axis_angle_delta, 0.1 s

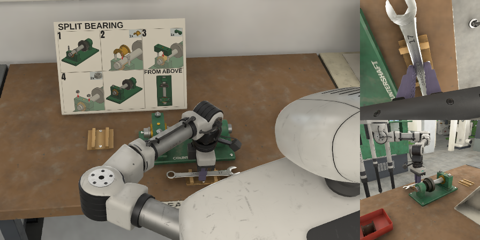R 671 -72 903, 0 0 -100, -95 30 0, 17. Camera -80 343 1908, 67 -30 -68, -39 -92 3

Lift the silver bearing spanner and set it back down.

position: 0.0 -0.1 0.3; rotation: 0.11 -0.98 -0.15 0.1; gripper: 0.0
